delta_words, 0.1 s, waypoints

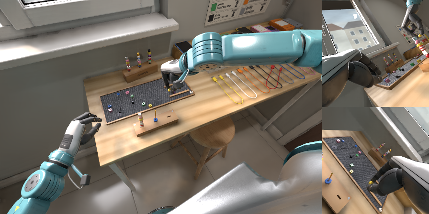R 33 406 390, 0 100 0, -60 0 80, 2, tips 15 34 125, 16 57 126, 6 44 65. L -223 469 280, 32 59 74, 0 79 -62, 2, tips 15 -38 124, 21 -55 125, 4 -56 125. Base. Camera 524, 0 80 60, 100 0 0

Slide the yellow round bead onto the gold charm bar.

R left 40 near 50 ccw 11 close 2t501507498i501493498m500500501 L up 1 away 1 close 1t500500500i500500500m500500500 B500501500
